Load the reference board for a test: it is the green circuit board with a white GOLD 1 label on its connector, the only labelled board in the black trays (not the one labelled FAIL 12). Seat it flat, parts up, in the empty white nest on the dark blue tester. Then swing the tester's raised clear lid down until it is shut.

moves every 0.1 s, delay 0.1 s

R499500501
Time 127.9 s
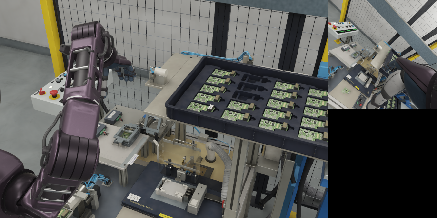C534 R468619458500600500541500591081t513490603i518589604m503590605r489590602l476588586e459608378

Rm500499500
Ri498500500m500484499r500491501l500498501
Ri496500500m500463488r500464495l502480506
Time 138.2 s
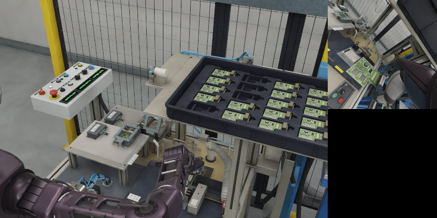C534 R522714458512599496540498592016t514519591i514558592m505538553r492535547l481536542e495656375

R498536499
R498524499
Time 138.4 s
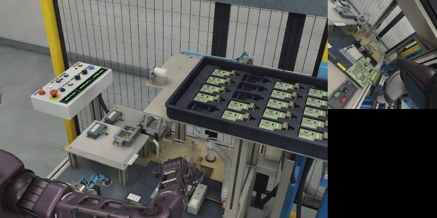C534 R522723458512599496540499592016t514519591i514558592m505538553r492535547l481536542e496660376

R499511499
R499503500
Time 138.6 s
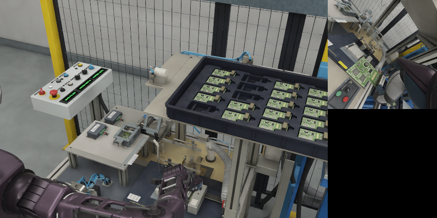C534 R522727458512599496540498592016t514519591i514558592m505538553r492535547l481536542e496660376

hold
hold
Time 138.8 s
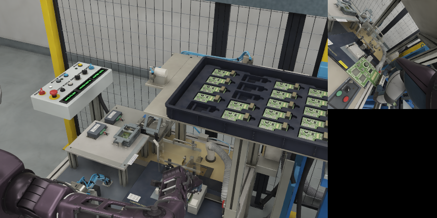C534 R522727458512599497540498592016t514519591i514558592m505538553r492535547l481536542e496661376

hold
hold
R500500501
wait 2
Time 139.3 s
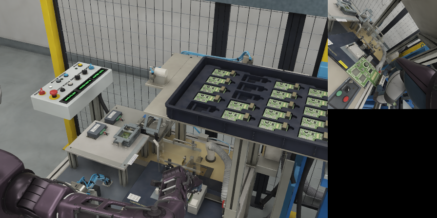C534 R522727458512599496540498592016t514519591i514558592m505538553r492535547l481536542e496661376

hold
R499502501
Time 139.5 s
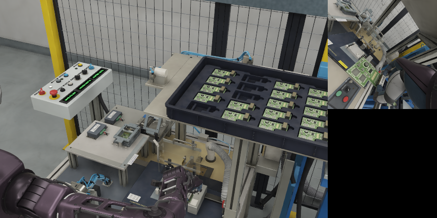C534 R522728458512599496540498592016t514519591i514558592m505538553r492535547l481536542e496661376

R499509501e500509500
R499517501e500518500
